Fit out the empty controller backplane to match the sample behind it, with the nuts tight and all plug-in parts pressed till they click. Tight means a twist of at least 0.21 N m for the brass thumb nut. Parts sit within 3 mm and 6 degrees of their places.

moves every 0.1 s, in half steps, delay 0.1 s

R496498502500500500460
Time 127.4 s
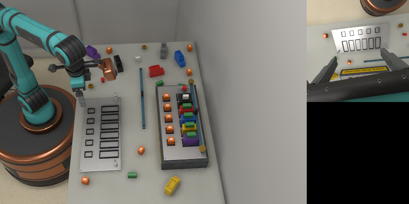C555 R435756440500600500483500598110

R495504516500502500460
R492514538500506500460
R487524567500510500465
R483534590500514500500
R480542607499518498500
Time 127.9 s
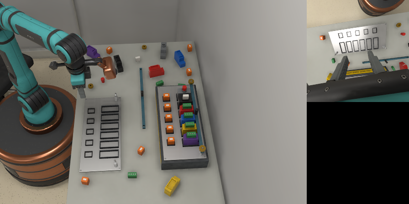C555 R434759447500600500486500599050

R481548617499520498500
R479550623500520500500
R479552625502520499500
R479552625502520499500
R479552625502520499500
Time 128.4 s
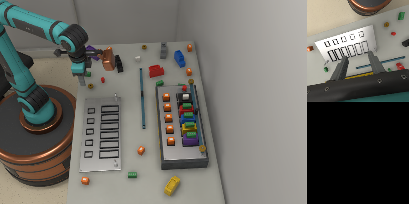C555 R430770471500600500500500600050

R479552625502520499500
R479552625502520499500
R479552625501520497500
R479552625500520500500
R479552625502520499500
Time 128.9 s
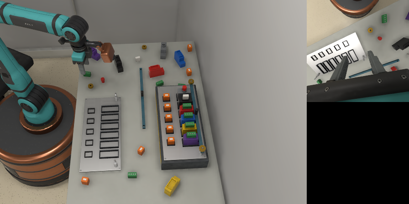C555 R426781498500600500515501599050

R478552624502520499500
R478552624502520499500
R478552624502520499500
R479552625502522499500
R480552624502522499500
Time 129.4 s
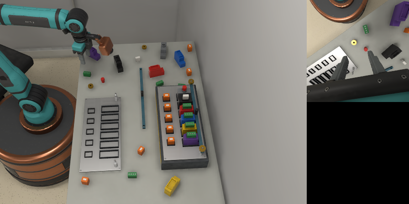C555 R422793523500600499529501596050

R479552625502520499500
R480552624502520499500
R480552624502520499500
R480552624502520499500
R479552623503520501500
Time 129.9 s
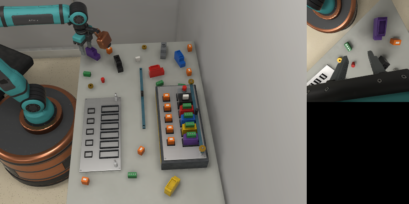C555 R418804549500600499544501590050

R479550618503520501500
R482544606503518501500
R485536590502514499500
R490524564502510499500
hold
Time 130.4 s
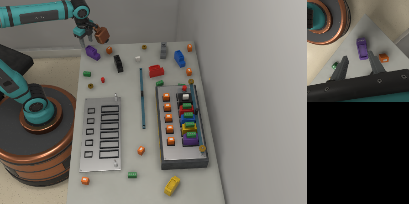C555 R414814572500600499555501584050

hold
hold
R498498501
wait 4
R497496499
hold
hold
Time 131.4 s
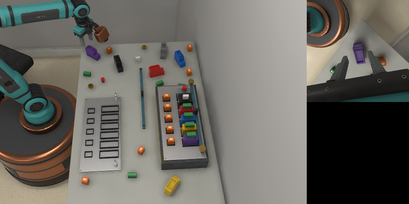C555 R414815575500600500556500583050

hold
R500498500500498500530
R500498500500486500500
R502498499500472500500
R502498499502454499500
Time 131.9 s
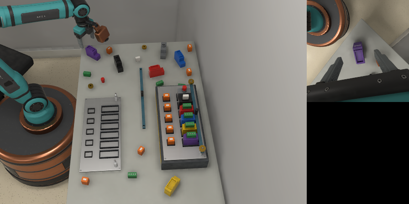C555 R414815575500600500553500585080

R504498498502442499500
R504500498500432500500
R505500497500426500500
R505500497500422500500
R505498497500422500500
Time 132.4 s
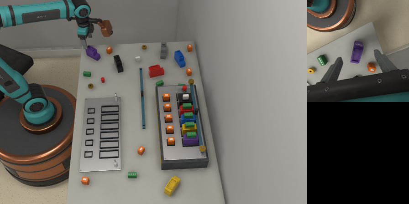C555 R415815574500600500510500599080

R504498498500422500500
R505498497500422500500
R504498495502422499500
R504498495502422499500
R504498498500426500500
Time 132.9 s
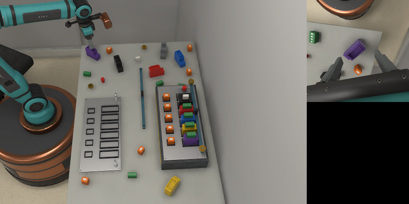C555 R416815574500600500454500589080

R504498498500430500500
R504498498500440500500
R504502498500452500500
R502520499500470500500
R499540498
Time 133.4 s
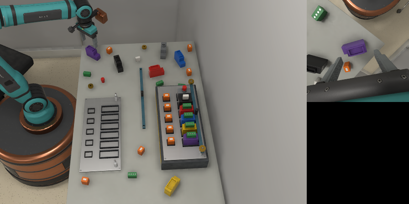C555 R417815573500600500420500560080

R497554499
R497558499
R498548501
R497536499
R497520499
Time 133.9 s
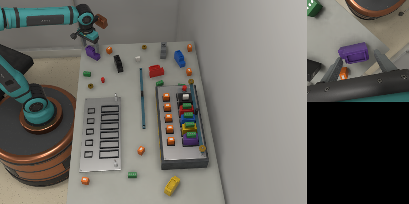C555 R418826573500600500418500557080

hold
hold
hold
hold
R499498498500500500460
R499498498500500500460
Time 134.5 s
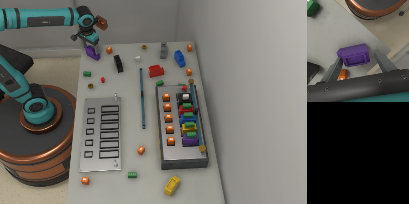C555 R417828573500600500418500557079

R500498500500500500460
R498498501500500500490
R500486496500502500490
R500462487500506500490
R507448461500518500500
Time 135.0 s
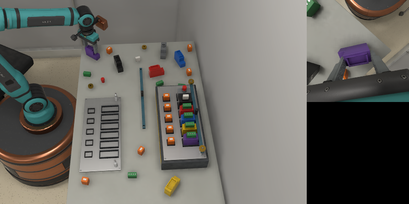C555 R418827573500600500418500557059

R514450426500534500500
R522462393500548500500
R525472373497556499500
R526476366497560499500
R527478363497560499500
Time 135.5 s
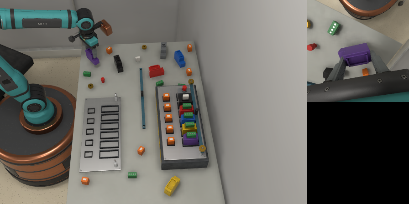C555 R422819555500600501438499578059

R527480363497562499500
R528486360497562499500
R528490360497562499500
R528494360497562499500
R528496360496562500500
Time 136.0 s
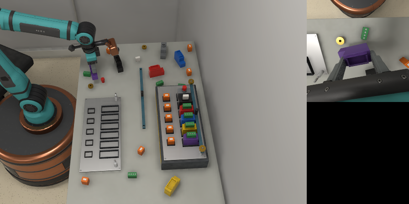C555 R428816527500600502478499597059

R528500360496562500500
R528500360496562502500
R527500358498562501500
R527500358498562501500
R528502360497562499500
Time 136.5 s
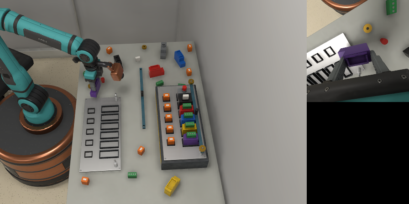C555 R434816498500600501523499597059

R528502360497562499500
R528502360497562499500
R528502360498562501500
R528500360498562501500
R528502360498562501500
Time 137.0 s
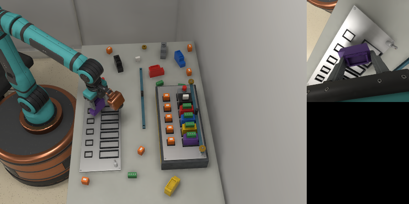C555 R440816469500600501563499578059

R526502361498562501500
R527502363498562501500
R527500363498562501500
R528500365498562501500
R528502365498562501500
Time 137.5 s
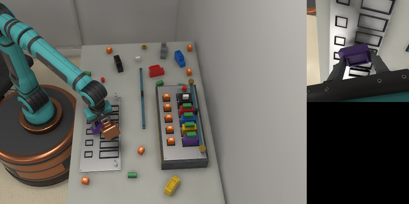C555 R446817440500600501590499543059

R525508377498556501500
R520518398498546501500
R514522430498532501500
R505516462
hold
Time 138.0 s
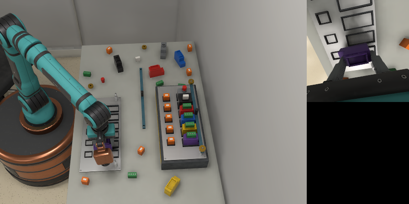C555 R451820419500600501600500509059

R499498498
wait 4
R497496504
hold
hold
hold
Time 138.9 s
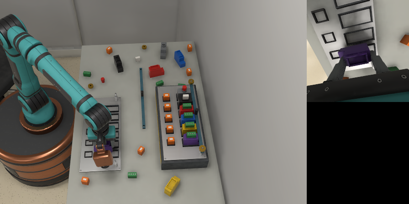C555 R451821418500600500600500508059

hold
R497490499497500499500
R498486496496500500500
R497486495493500499500
R498492496493500499500
R496496497
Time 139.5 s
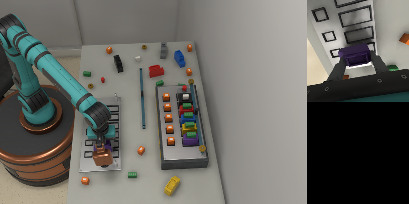C555 R451819417500600498600500508059

R497496499
R498496501498500501500
hold
hold
hold
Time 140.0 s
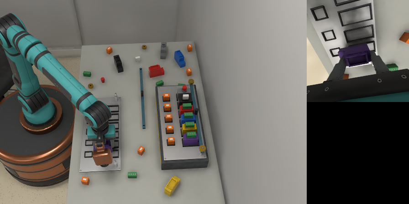C555 R451819417500600496600501508059

R498502501500502500500
R498506501
R499512503
R497512504
R497512504
R496512502
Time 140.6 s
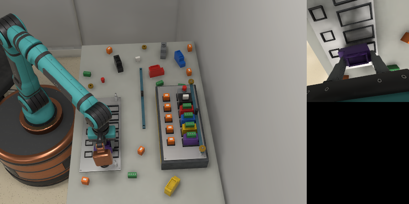C555 R451821417499600496600501507059

R498514501
R498512501
R498514501
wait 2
R498506501
R498498501
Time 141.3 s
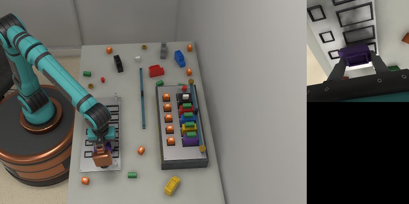C555 R451823417500600496600500507059

R498490501
R498482501
R496476502
R496476502
hold
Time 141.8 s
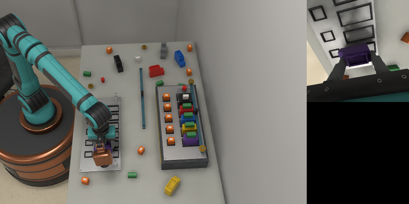C555 R451821417500600496600501507059

R498490501
hold
hold
hold
R498498501497500499500
R500500500495500498500
